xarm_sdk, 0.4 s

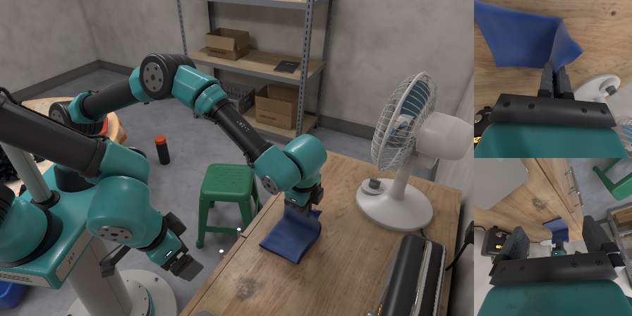R 533 -245 998, 27 30 -91, -73 68 0, 94. L 779 0 910, 8 15 -99, 46 87 17, 7. Camera 737 -603 1525, -17 78 -60, 98 18 -4
right.set_servo_cartesian([533.5, -245.2, 998.3, 179.7, 23.9, -133.1])
right.set_gripper_position(849)
left.set_servo_cartesian([779.2, 0.1, 910.1, 170.5, -0.1, 152.4])
left.set_gripper_position(66)

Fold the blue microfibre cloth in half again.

right.set_servo_cartesian([533.4, -245.1, 998.4, 179.7, 23.9, -133.1])
left.set_servo_cartesian([768.4, -23.0, 902.3, 166.9, 0.0, 153.1])
left.set_gripper_position(44)
